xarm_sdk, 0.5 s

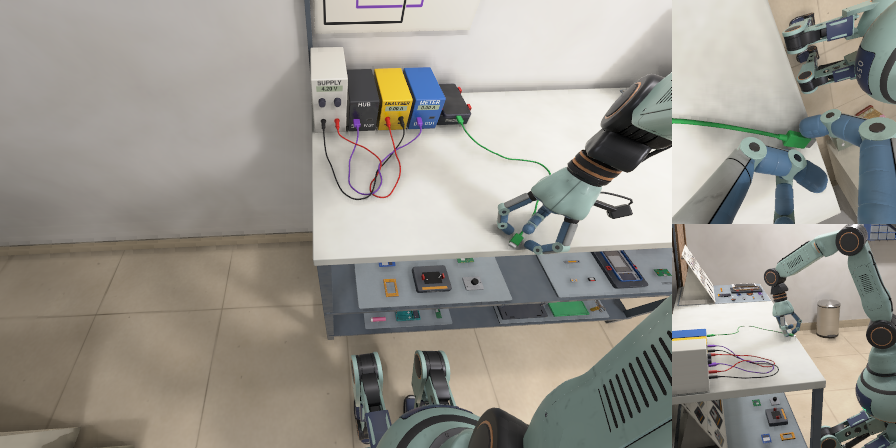R 314 -172 0, -18 23 -96, -58 76 29, 35, tips 0 28 102, 21 12 133, -20 12 133. Base. Camera 74 205 451, 55 -4 -84, -7 -100 0
arm.set_servo_cartesian([314.5, -171.7, -0.2, 162.9, 0.0, -142.9])
arm.set_gripper_position(210)
arm.move_thumb(0.0, 28.1, 102.0)
arm.move_index(21.2, 12.4, 133.2)
arm.move_middle(-20.5, 12.3, 133.1)
base.move(0.0, 0.0, 0.0)

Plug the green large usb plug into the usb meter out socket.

arm.set_servo_cartesian([314.4, -171.6, -0.1, 162.9, 0.0, -142.9])
arm.set_gripper_position(60)
arm.move_index(11.8, 6.5, 129.1)
arm.move_middle(-11.2, 6.3, 129.1)
